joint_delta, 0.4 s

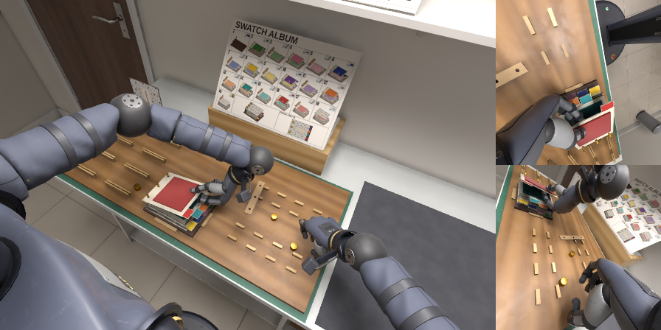R joints 61 74 -86 115 77 -33 -8, 456 -249 65, 2 4 -100, 66 75 4, 17, tips 17 24 107, 17 69 108, 6 44 74, -10 41 66, -22 39 59. L joints 81 0 -108 68 92 -110 -2, 428 88 96, -35 91 -21, 1 23 97, 1, tips 15 -39 124, 23 -55 125, 6 -55 125, -10 -43 56, -22 -41 50. Torso joints 706. Base. Camera 92 -241 748, 58 29 -76, 48 -87 3

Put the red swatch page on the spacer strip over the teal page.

R499500499499501502498494t500505498i500494498m500500498r500500499l500500499 L499477505476503493499507t500504500i500496500m500496500r500501500l500500500 B500500500
